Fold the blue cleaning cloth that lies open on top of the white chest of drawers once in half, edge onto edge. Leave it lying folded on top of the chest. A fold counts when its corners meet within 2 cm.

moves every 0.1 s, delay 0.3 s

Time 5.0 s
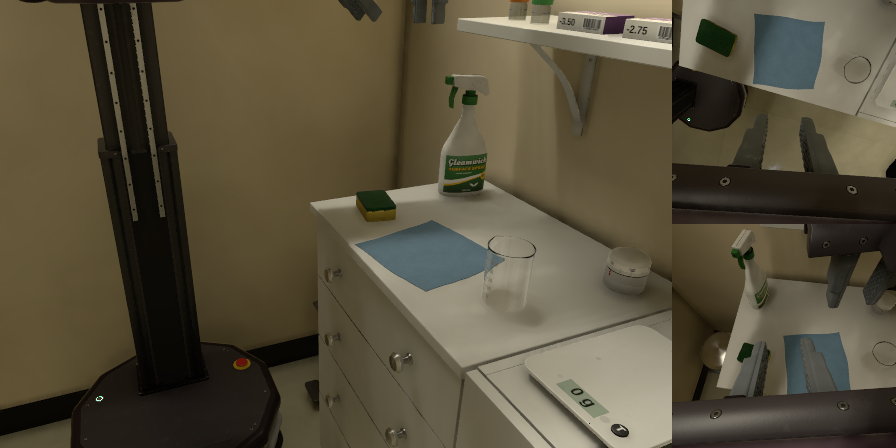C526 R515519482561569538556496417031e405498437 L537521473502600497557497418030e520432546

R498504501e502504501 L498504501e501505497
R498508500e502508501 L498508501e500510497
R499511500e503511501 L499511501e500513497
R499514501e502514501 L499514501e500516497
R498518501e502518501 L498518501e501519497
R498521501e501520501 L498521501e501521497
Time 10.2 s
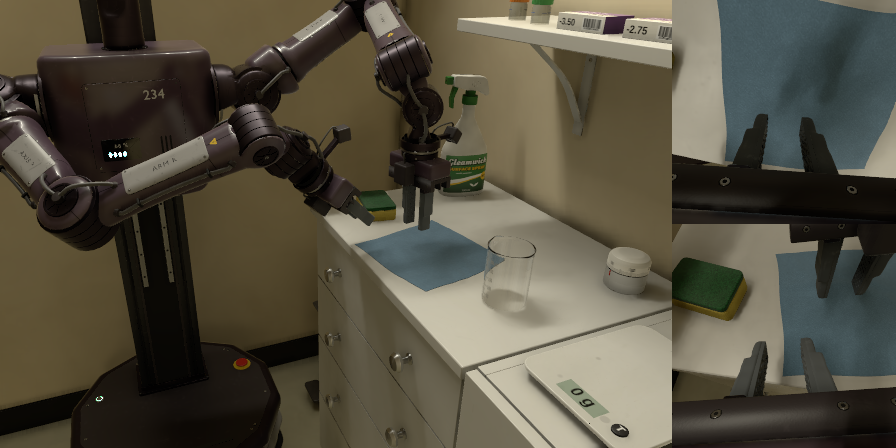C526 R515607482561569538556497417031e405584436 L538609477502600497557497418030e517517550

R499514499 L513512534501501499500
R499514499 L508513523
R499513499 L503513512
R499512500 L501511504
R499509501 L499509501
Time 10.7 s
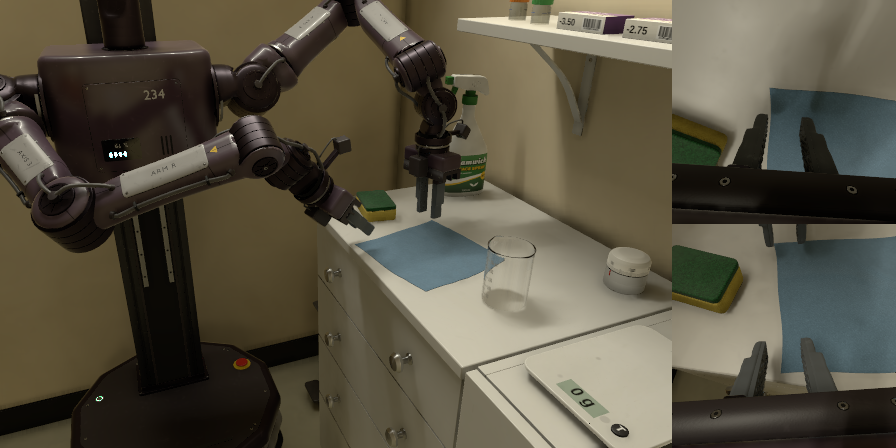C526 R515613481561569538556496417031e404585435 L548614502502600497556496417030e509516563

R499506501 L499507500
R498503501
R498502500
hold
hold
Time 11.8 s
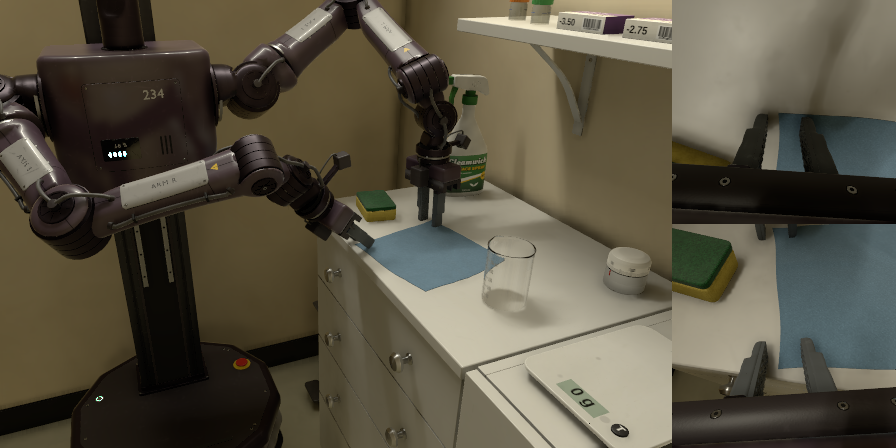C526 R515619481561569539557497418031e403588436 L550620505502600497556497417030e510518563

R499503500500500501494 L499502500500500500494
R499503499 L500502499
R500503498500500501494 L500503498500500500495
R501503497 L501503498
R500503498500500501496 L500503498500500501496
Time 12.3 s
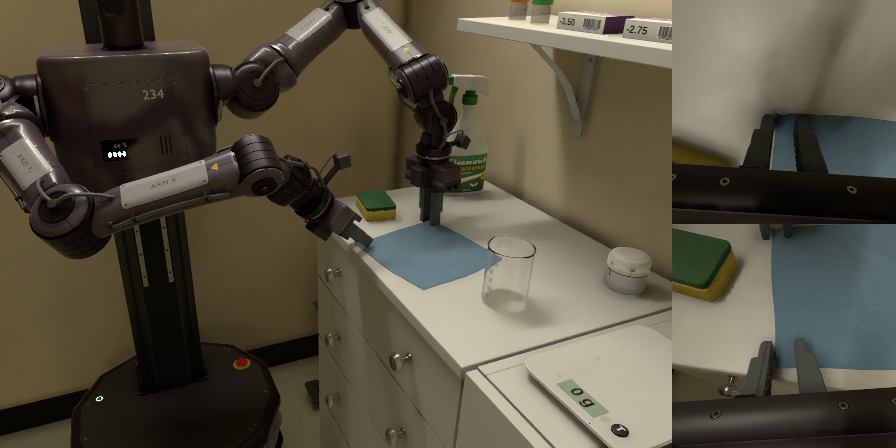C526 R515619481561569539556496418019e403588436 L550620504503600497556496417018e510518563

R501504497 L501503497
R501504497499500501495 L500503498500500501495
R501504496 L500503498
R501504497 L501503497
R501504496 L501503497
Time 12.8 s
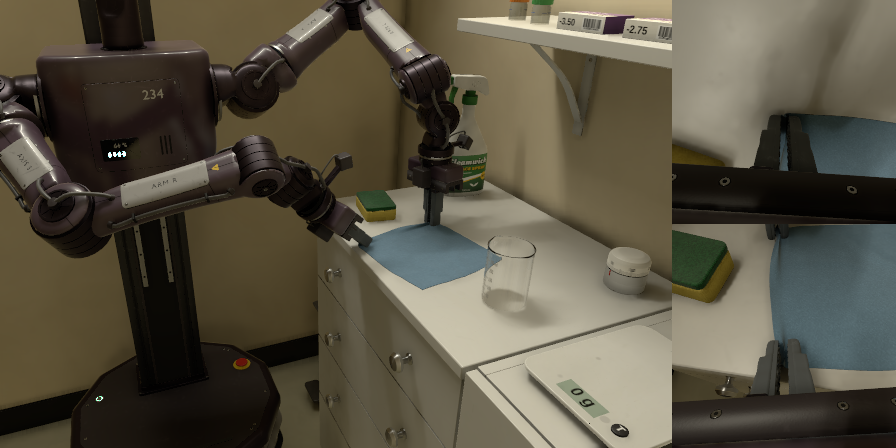C526 R516618480561569539557497418007e403588436 L551620503502600497556496417006e511518562

L500503498
R500504498
hold
hold
R499500500499501500500 L499499501501500499500
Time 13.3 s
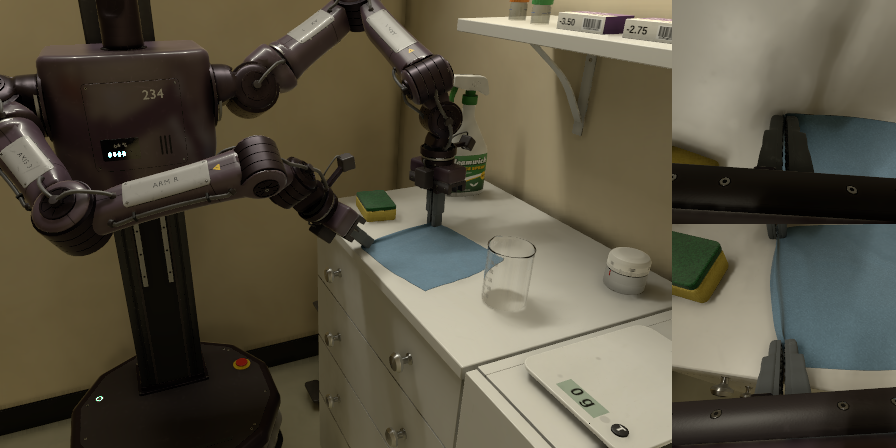C526 R517618479561569539557496418002e404587436 L551620502502600497556496417003e512519561

R498495501 L498495502
R496489504499501499500 L496489505501500499500
R493483508499501498500 L493483508501500498500
R491481510499501498500 L491480509502500498500
R492480510499501498500 L492480510
R494481509499501498500 L494481509502500499500
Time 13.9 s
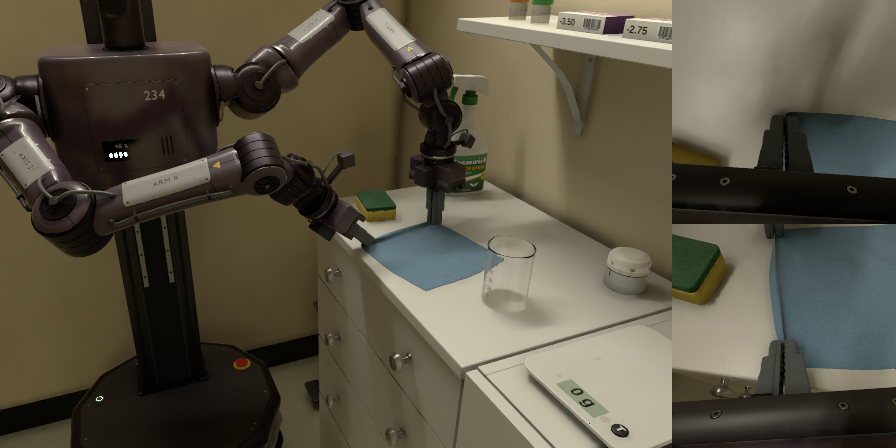C526 R517617479562569538555495417002e403587435 L551618503503600498556497417002e511518562

R495482508498501498500 L495482508502500498500
R495483507498501498500 L495484506
R495485506499501498500 L496485505501500498500
R497489504499501498500 L497488504502500498500
R498492502499501498500 L497492502
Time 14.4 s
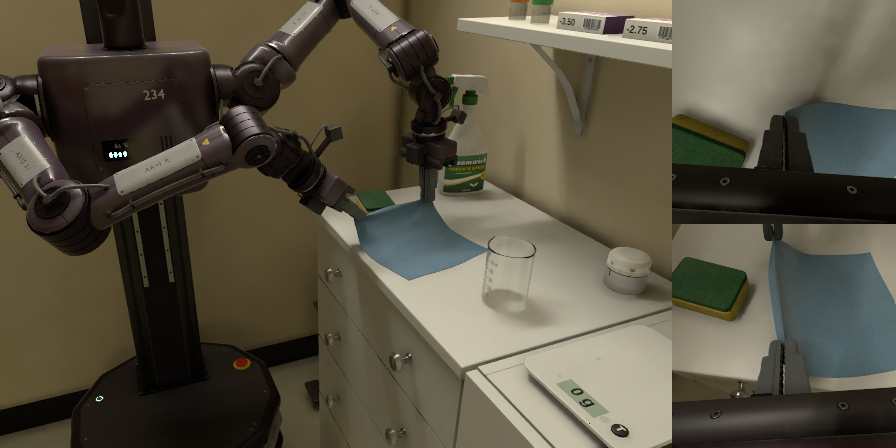C526 R513606484565567534553491416002e403585434 L548608507507600501556498417002e503512565

R498495501 L498496501501500499500
hold
hold
hold
hold
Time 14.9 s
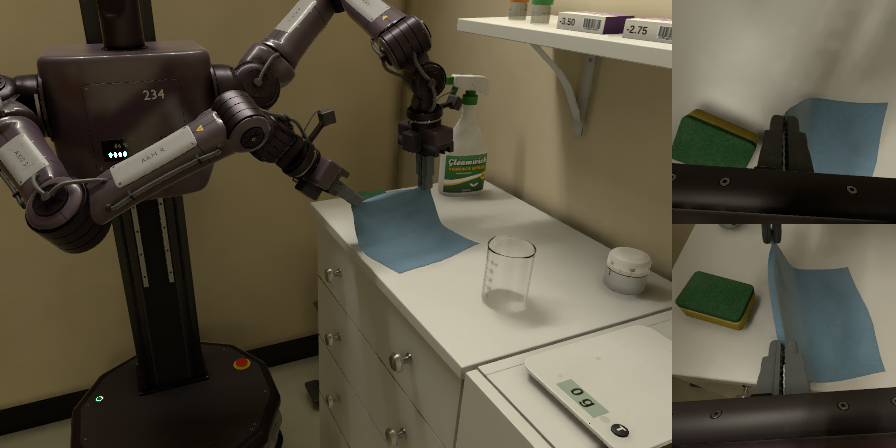C526 R512601485568566532552488415002e403584434 L547603509509600504556498417002e500510566

R499500500 L498499501
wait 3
R502498495501499501500 L502497496500500501500
R505497489503498502500 L506496490
R509497484 L510497484
R511498481500500500500 L512499481500499499500
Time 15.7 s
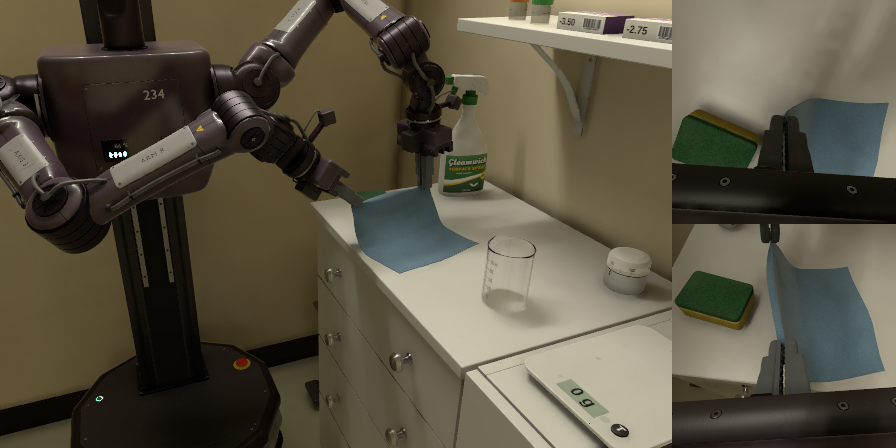C526 R512601485568566533552488415002e403585434 L547603509509600504556498417002e500510566

R512501479 L513501480
R512505479499501499500 L514504479501500499500
R512509479 L514509479501500498500e517503473
R512512478499500499500 L513513480501500498500
R511514480499500498500 L512514482
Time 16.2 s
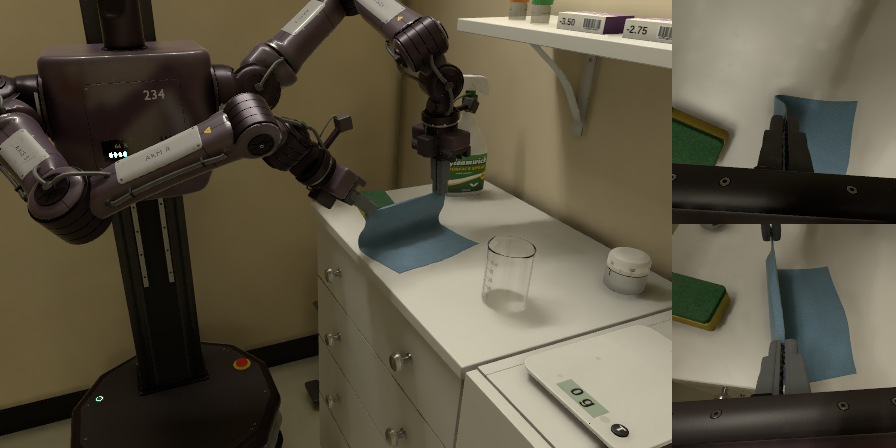C526 R519601475566566535553491416002e405581434 L553602499509600504556499417002e507511558

R509516482 L511516484501500499500
R508517484499501499500 L510517485501500498500
R507517486499501499500 L509517487
R505516489 L507515491501500498500
R503513493499501499500 L504513494
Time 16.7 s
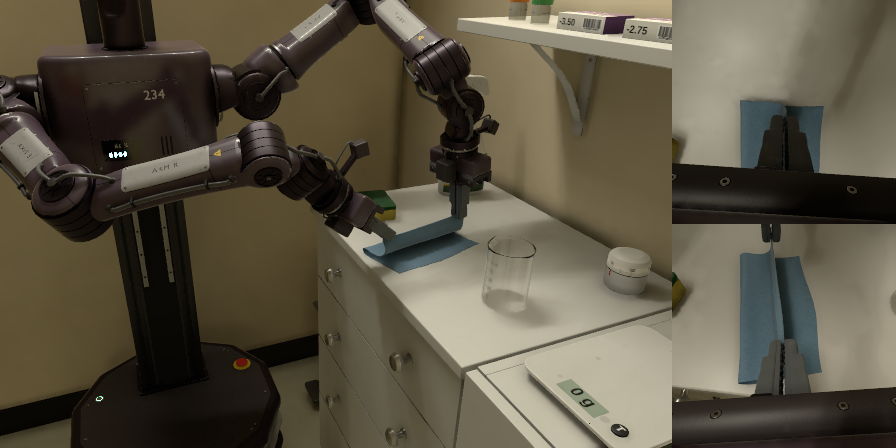C526 R526609464568565534553489416002e406580434 L561611488510599507556500417002e516514545

R500509495 L502509496501500498500
R499506497500501500515 L501505498501499498518
R498503499500500500500
L500499501500500500500
hold
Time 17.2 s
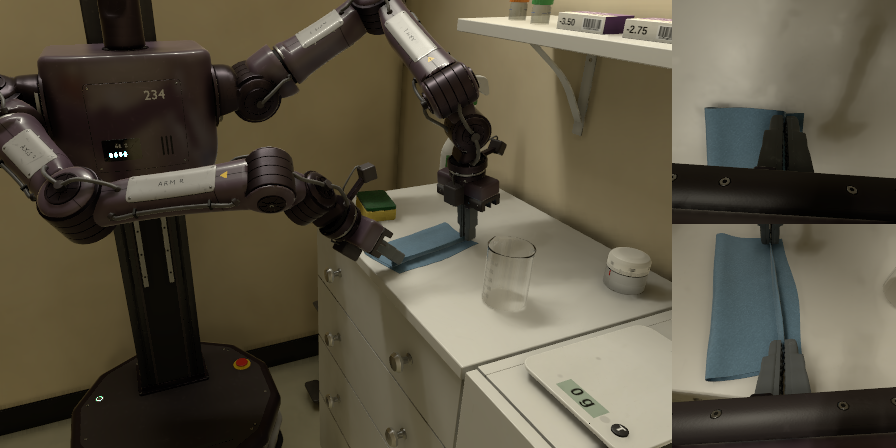C526 R529616459569564532552487415002e406581436 L564618484513599508556500417002e521517537

R498499501 L498499501
hold
hold
Re500489496
Re500481492
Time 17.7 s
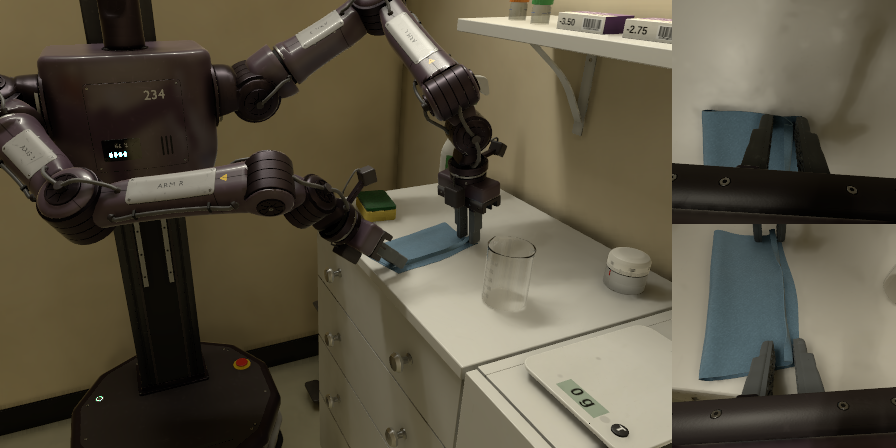C526 R529617459569564532552487415017e406582436 L565619483513599509557500418020e521518536

Re500479492
Re500478493
Re500477494
Re500477496
R498497499e501482498 L500497500
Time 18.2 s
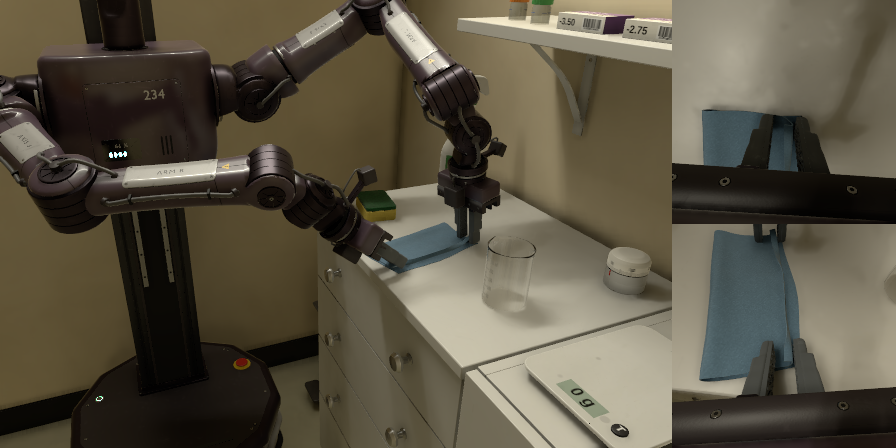C526 R529617459569564532552487415017e406575433 L565619483513599509557500418020e521518536

R497495496e500489499 L501494498
R499496493e502492501 L502494495
R503497489 L505496491
R506498488 L507499489
R507499488 L507500488
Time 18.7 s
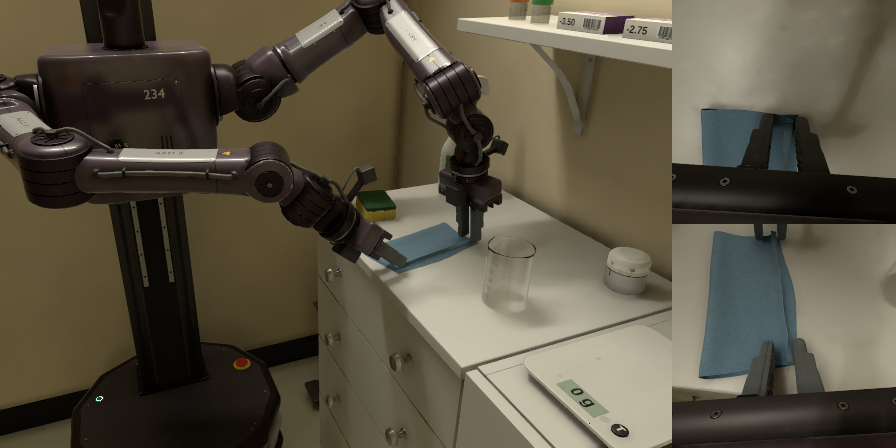C526 R529616457569564532552487415017e405565429 L565618482513599509557500418020e521517535

R506502491 L506501490
R503505494 L503504494
R501505498 L501505497
R499503499 L500504500
R498503500
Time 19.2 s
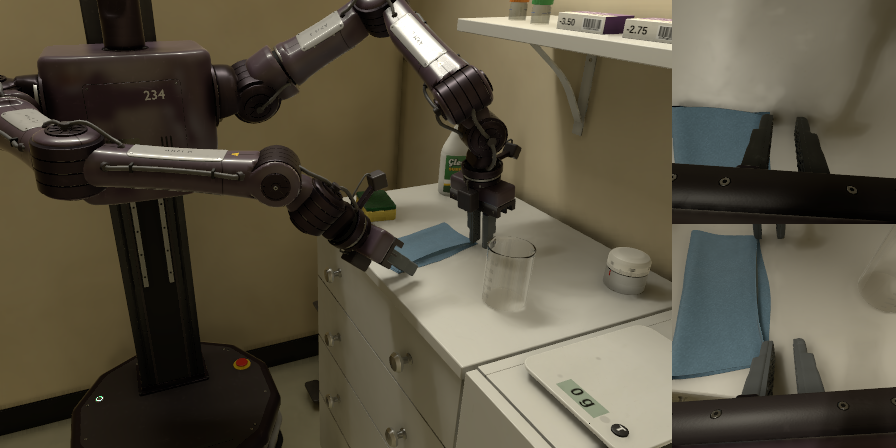C526 R533617451569564533552487415017e408563432 L569618476513599509557500418020e521518528

hold
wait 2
L499500500
R499497500500501499500 L499496501
R498488501501501497500 L499487501
R493476507502500495500 L492477506
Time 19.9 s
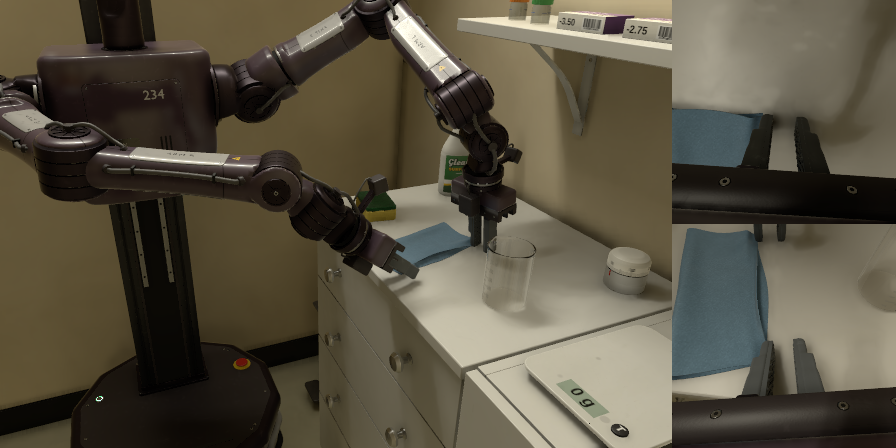C526 R533618451570564533552487415017e409564433 L570620476513599509557500418020e522519527

R483466515503500493500 L482468515
R473463521503500492500 L472465522
R466466525503499493500e466501477 L465466524
R464472524502499494500 L464472523
R466478521502500495500 L465480521e484490526
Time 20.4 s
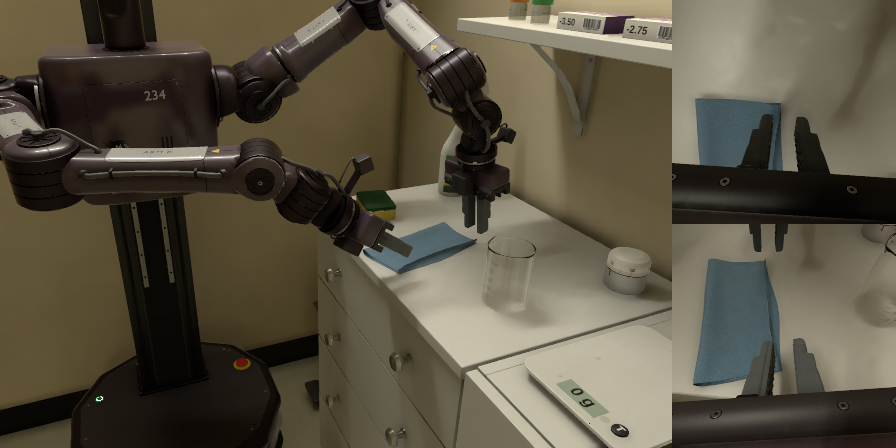C526 R529607455575556534550486414017e402564427 L565609480513599509557500418020e519515533

R475486515502500497500 L473488515
R488494507 L487494507
hold
hold
hold
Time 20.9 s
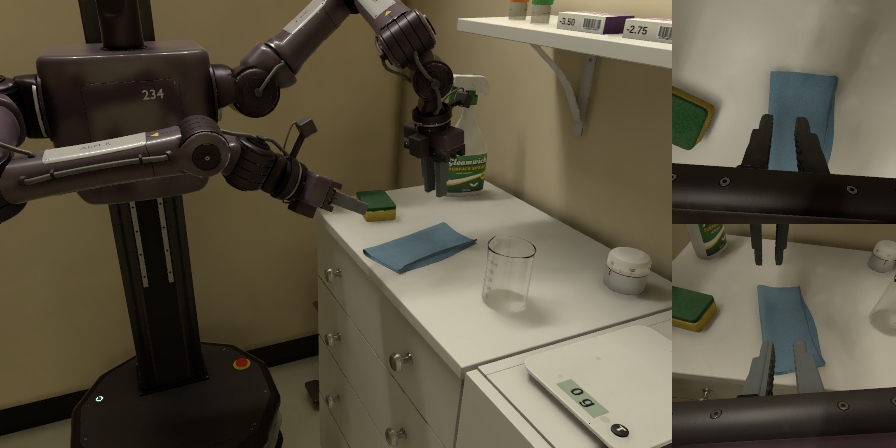C526 R512594465580548536548485414017e385566416 L548598490514599509557499418020e510509550

hold
hold
hold
hold
hold
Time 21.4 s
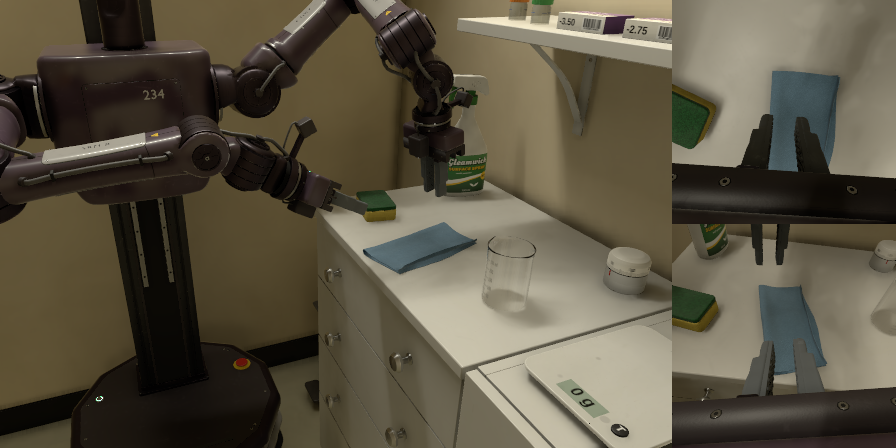C526 R512595465580548537549485414017e385566416 L548598490513599509557500418020e510509550

hold
hold
hold
hold
hold
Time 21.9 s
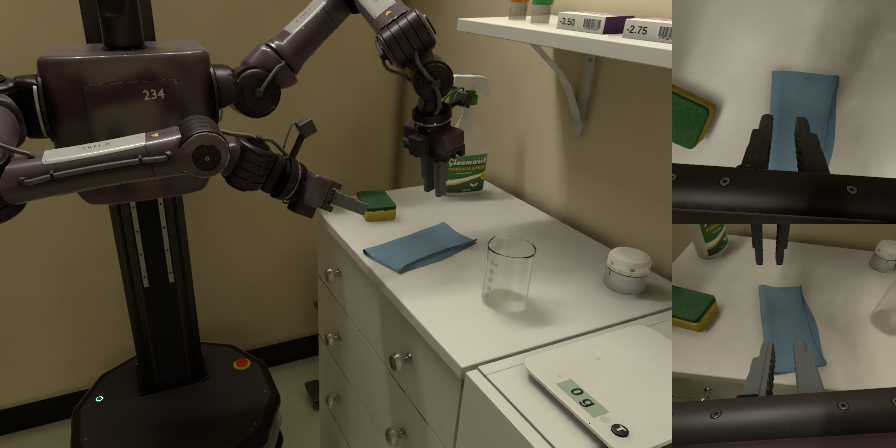C526 R512595465579548537549485414017e385566416 L548598490513599509557500418020e510509550

hold
hold
hold
hold
hold
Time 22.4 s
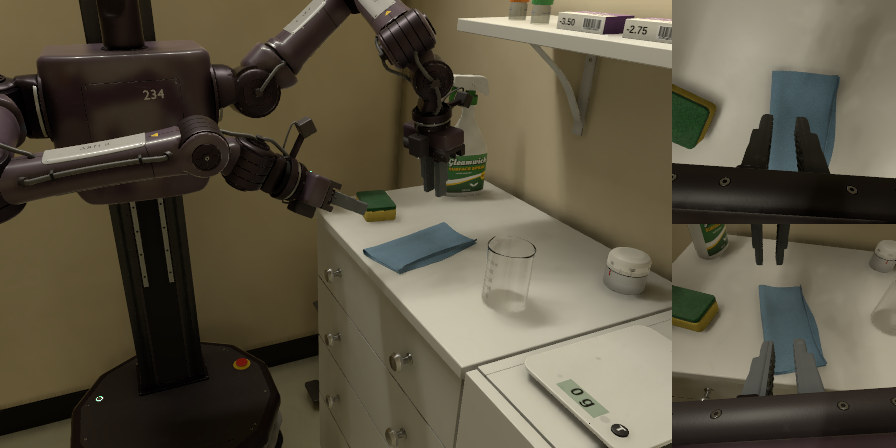C526 R512595465579548537549485414017e385566416 L548598490513599509557500418020e510509550

done
